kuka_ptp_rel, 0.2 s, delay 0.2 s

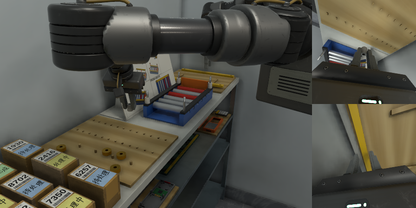R joints 101 21 -133 48 -67 29 -76, 677 -382 879, 2 -7 -100, -27 96 -7, 32. L joints 98 69 -97 124 -65 4 87, 460 339 920, 22 -34 -91, 85 53 1, 17. Torso joints 680. Camera -162 825 1247, 66 -64 -38, -70 -72 0

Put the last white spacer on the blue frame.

R: PTP_REL {A1 -0.15, A2 -0.20, A3 -0.19, A4 -0.47, A5 0.05, A6 0.29, A7 -0.17}
L: PTP_REL {A1 0.54, A2 -5.63, A3 1.51, A4 1.52, A5 -0.53, A6 4.66, A7 -5.94}
L: GRIP(8.9)
